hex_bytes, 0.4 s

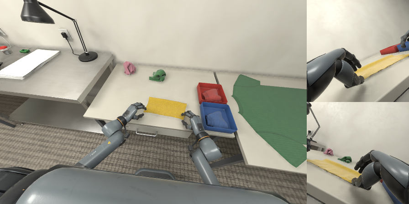R 189 572 317, -37 65 67, 7 -70 71, 25, tips 16 26 124, 25 68 125, 6 68 125, -13 40 66. L -68 574 368, 61 66 45, -27 70 -66, 25, tips 16 -26 124, 25 -68 125, 6 -68 125, -14 -68 121. Base. Head 6 52. Camera 1416, 0 79 62, 100 0 0

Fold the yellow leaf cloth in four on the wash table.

88581F70F85F7B2826AF37FF7EA8008028138008008168008008008007FA7F36C87987D47D6ADD7FF8158008017EB8008007DE8007FD7EB800800800800800800
